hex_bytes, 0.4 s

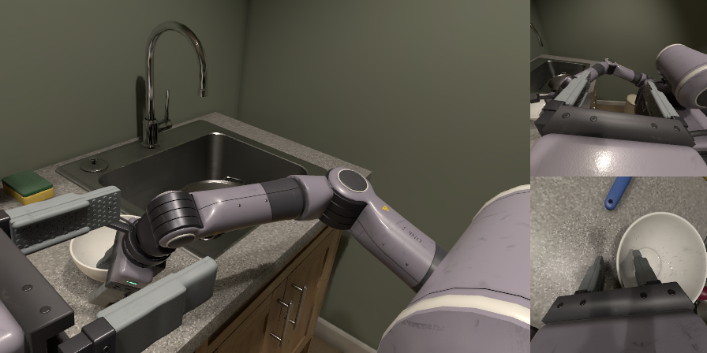R -199 481 469, -57 80 20, -11 -31 94, 50. L -60 179 213, 64 7 77, 77 2 -64, 94. Camera 1428, 6 48 87, 99 -13 0

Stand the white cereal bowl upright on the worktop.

7FC80C77980080080078B800800800800800800000
